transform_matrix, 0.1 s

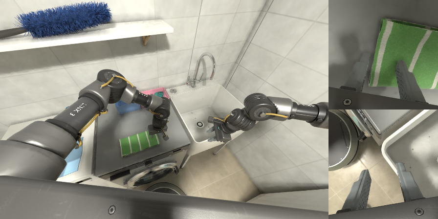R 432 -224 437, 10 28 -95, 99 0 11, 40. L 463 93 333, 4 17 -98, -41 90 14, 40. Base. Head 5 50. Camera 127 6 1005, 64 6 -77, 9 -100 0
right matrix: -0.034 0.994 0.103 0.432 0.960 0.004 0.281 -0.224 0.279 0.109 -0.954 0.437; gripper: 0.040
left matrix: -0.913 -0.406 0.038 0.463 -0.395 0.903 0.170 0.093 -0.104 0.140 -0.985 0.333; gripper: 0.040
base: 0.000 0.000 0.000
head: 0.089 0.871

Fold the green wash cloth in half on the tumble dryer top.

right matrix: -0.034 0.994 0.103 0.432 0.960 0.004 0.280 -0.225 0.278 0.109 -0.954 0.436
left matrix: -0.912 -0.408 0.040 0.463 -0.396 0.903 0.168 0.093 -0.105 0.138 -0.985 0.329
